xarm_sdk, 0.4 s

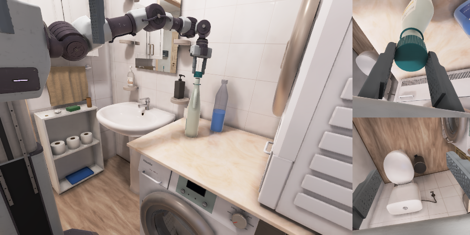R 444 48 1356, 0 0 -100, 0 100 0, 104. L 306 750 1252, 6 -14 -99, 58 81 -8, 44. Camera 735 -65 1332, -52 77 -35, 81 58 7
right.set_servo_cartesian([444.3, 48.4, 1355.8, -179.9, -0.2, 180.0])
right.set_gripper_position(850)
left.set_servo_cartesian([306.1, 750.0, 1252.2, -175.4, 7.4, 145.2])
left.set_gripper_position(361)

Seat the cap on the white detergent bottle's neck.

right.set_servo_cartesian([443.3, 49.8, 1356.2, -179.9, -0.1, 180.0])
left.set_servo_cartesian([307.0, 745.6, 1246.5, -175.3, 7.5, 145.2])
left.set_gripper_position(245)
